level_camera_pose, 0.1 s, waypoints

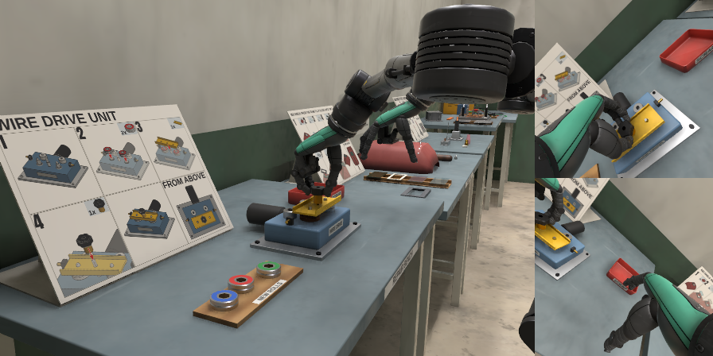R 292 181 1128, 0 100 0, -92 0 40, 96, tips 15 -12 123, 24 105 124, 6 106 125, -10 40 67, -21 39 60. L 103 215 923, 1 100 0, 81 -1 -58, 23, tips 14 -28 124, 24 -66 125, 5 -67 124, -10 -43 56, -22 -42 51. Base. Camera 319, 0 20 98, 100 0 0
R573545532500600500408500540096t500500500i500500500m500500500r500500500l500500500 L526554481501600500581499442023t500500500i500500500m500500500r500500500l500500500 B500500500

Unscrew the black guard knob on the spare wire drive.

R573545532500600500409500540096i499500500r500499500l501500501 L526554481500600500595500468009t504473490i497514495m500512495r500501501l501501501
